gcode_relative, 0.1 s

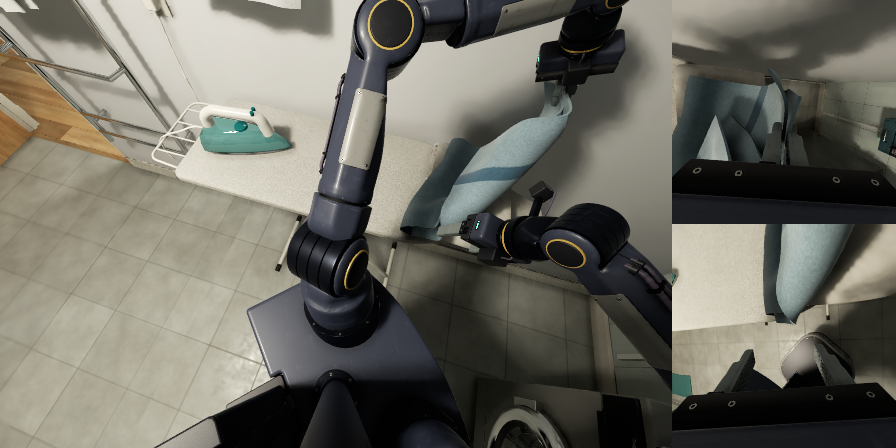R 328 135 1065, -7 44 -89, 66 -65 -37, 75. L 634 271 1193, 38 -14 -91, 65 -66 38, 6. Camera 2 57 1584, 20 39 -90, 89 -46 0

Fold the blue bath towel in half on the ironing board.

T1 G91 G1 X0.0 Y0.0 Z0.0 A0.1 B0.1 C0.0 S74.6
T2 G91 G1 X13.6 Y-17.1 Z-2.0 A0.0 B0.0 C0.0 S0.0
